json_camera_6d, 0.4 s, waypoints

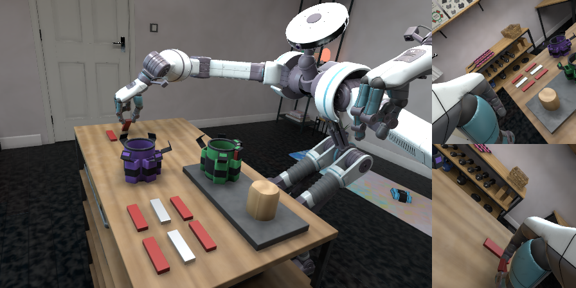R -364 -101 1156, -18 84 52, -85 13 -50, 9, tips 22 37 153, 24 77 155, 9 55 79. L 310 -27 555, -10 92 39, 94 -5 34, 19, tips 22 -31 153, 22 -86 155, 8 -54 93. Camera 463, 10 -92 -39
{"right": {"position": [-0.364, -0.101, 1.156], "rotation": [0.487, 0.534, -0.691, -0.854, 0.126, -0.504], "gripper": 0.009, "thumb": [0.022, 0.037, 0.153], "index": [0.024, 0.077, 0.155], "middle": [0.009, 0.055, 0.079]}, "left": {"position": [0.310, -0.027, 0.555], "rotation": [-0.332, -0.400, 0.854, 0.938, -0.046, 0.343], "gripper": 0.019, "thumb": [0.022, -0.031, 0.153], "index": [0.022, -0.086, 0.155], "middle": [0.008, -0.054, 0.093]}}

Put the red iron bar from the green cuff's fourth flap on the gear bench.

{"right": {"position": [-0.356, -0.069, 1.150], "rotation": [0.487, 0.534, -0.691, -0.854, 0.125, -0.505], "gripper": 0.000, "thumb": [0.025, 0.058, 0.146], "index": [0.027, 0.054, 0.146], "middle": [0.009, 0.055, 0.079]}, "left": {"position": [0.310, -0.028, 0.555], "rotation": [-0.332, -0.399, 0.855, 0.938, -0.045, 0.344], "gripper": 0.019, "thumb": [0.022, -0.030, 0.154], "index": [0.022, -0.086, 0.155], "middle": [0.008, -0.054, 0.093]}}
